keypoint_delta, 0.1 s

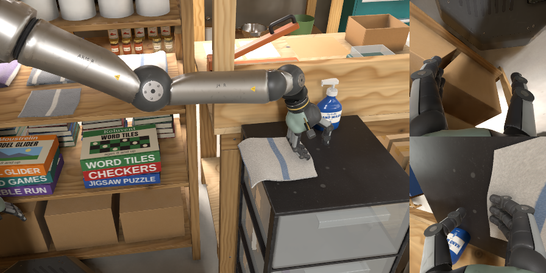R 298 659 880, 41 91 5, -90 42 -12, 44, tips 0 -32 145, 23 30 147, 0 30 147, -23 30 147. L -790 1134 1027, 5 100 8, -76 9 -64, 126, tips 0 75 145, 23 -74 147, 0 -74 147, -23 -74 147. Camera 1571, -1 58 82, 100 1 0

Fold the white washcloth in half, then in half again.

R475491496526478505526496504t500501500i500500501m500501501r500502500 L500500500
